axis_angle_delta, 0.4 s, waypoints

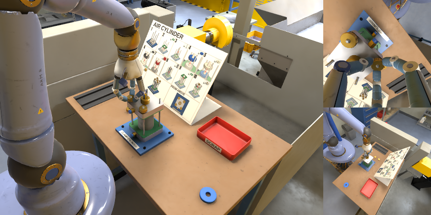R 403 100 163, 0 0 -100, -16 99 0, 20, tips 0 -18 145, 16 11 145, -15 8 145. Base. Camera 1 -407 646, 57 52 -64, 69 -72 3

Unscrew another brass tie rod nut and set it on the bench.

position: 0.0 0.0 0.1; rotation: -0.19 0.05 -0.98 0.1; gripper: 2.5; thumb: 0.0 -0.3 0.0; index: 0.2 0.2 0.0; middle: -0.2 0.2 0.0
base: 0.0 0.0 0.0
